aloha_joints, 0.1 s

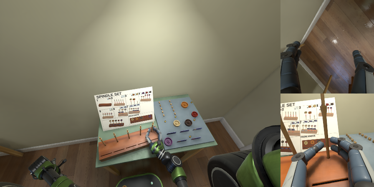R joints 0 -36 103 113 -47 -32, 415 -141 904, 100 4 0, 4 -100 0, 15, tips 0 -17 146, 12 15 146, -12 15 147. L joints 54 3 75 -6 -92 -14, 322 558 681, 30 29 -91, -71 -57 -42, 126, tips 0 75 145, 12 -74 147, -12 -74 147. Torso joints 654. Base. Head -9 49. Camera 108 -11 1657, 65 -10 -75, -15 -99 0
[0.948, 0.055, 1.301, -0.098, -1.608, -0.239, 1.00, 0.000, 0.075, 0.145, 0.012, -0.074, 0.147, -0.012, -0.074, 0.147, 0.000, -0.622, 1.800, 1.975, -0.820, -0.557, 0.12, 0.000, -0.017, 0.146, 0.012, 0.015, 0.146, -0.012, 0.015, 0.147, 0.654, 0.000, 0.000, 0.000, -0.152, 0.850]

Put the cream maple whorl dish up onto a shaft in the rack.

[0.948, 0.055, 1.301, -0.098, -1.608, -0.239, 1.00, 0.000, 0.075, 0.145, 0.012, -0.074, 0.147, -0.012, -0.074, 0.147, 0.000, -0.622, 1.801, 1.975, -0.820, -0.557, 0.14, 0.000, -0.017, 0.146, 0.012, 0.017, 0.146, -0.012, 0.016, 0.147, 0.654, 0.000, 0.000, 0.000, -0.152, 0.850]
